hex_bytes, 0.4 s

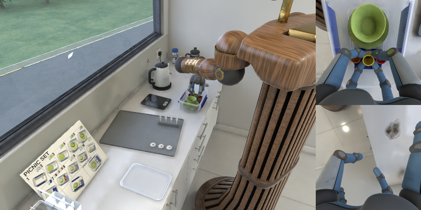R 581 933 1872, -1 100 -2, -7 2 100, 53, tips 0 -37 179, 146 0 158, 0 36 179, -146 0 157. L 293 1035 1612, -10 98 -19, -93 -16 -32, 30, tips 0 25 178, 25 0 178, 0 -24 179, -24 0 179. Base. Camera 1102, -1 57 82, 100 2 0

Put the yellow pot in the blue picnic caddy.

800800800800800800BA28008008008008008008008008008008008007FD7F0862800800800EC9800800800800800800800800800800800800800800800
